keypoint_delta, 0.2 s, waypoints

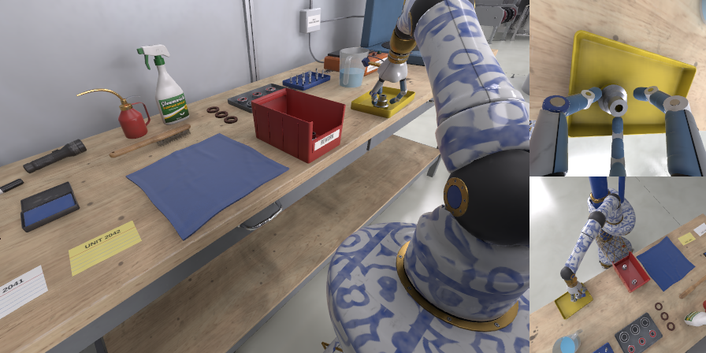R 398 362 921, 0 94 33, 88 -16 45, 53, tips 0 -35 147, 30 17 147, -30 17 147. Camera 1306, -5 60 80, 100 8 0

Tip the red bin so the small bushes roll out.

R500472497473504486527494515t500482500i516510500m485509500
